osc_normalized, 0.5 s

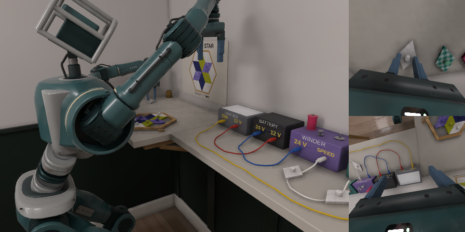R 489 -110 298, 0 0 -100, 0 100 0, 110. L 515 510 27, -1 0 -100, -90 43 1, 32. Base. Camera -94 -894 373, 46 84 -29, 87 -49 -3

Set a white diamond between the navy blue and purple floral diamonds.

[0.000, 0.000, 0.000, 0.000, 0.000, 0.000, -1.00, -0.001, 0.003, -0.025, 0.000, 0.000, 0.000, 0.52, 0.000, 0.000, 0.000]
